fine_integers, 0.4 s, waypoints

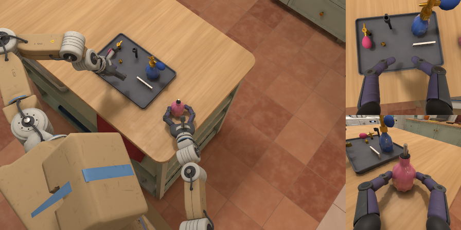R 494 182 38, 51 79 -34, 84 -55 0, 47, tips 0 -31 145, 0 33 146. L 403 429 101, 51 2 -86, 9 -100 3, 36, tips 0 26 146, 0 -26 146. Base. Camera 44 -206 1298, 30 27 -91, 75 -66 5
49365,18176,3768,-19329,-10429,-13585,4731,0,-3106,14544,0,3285,14622,40251,42946,10147,30219,1532,8327,3558,0,2637,14588,0,-2581,14639,0,0,0

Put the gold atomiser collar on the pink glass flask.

49371,18167,3738,-19331,-10426,-13578,3274,0,-1492,14087,0,802,13928,37405,50830,6707,30894,3226,6998,3599,0,2668,14563,0,-2619,14623,-2,4,2
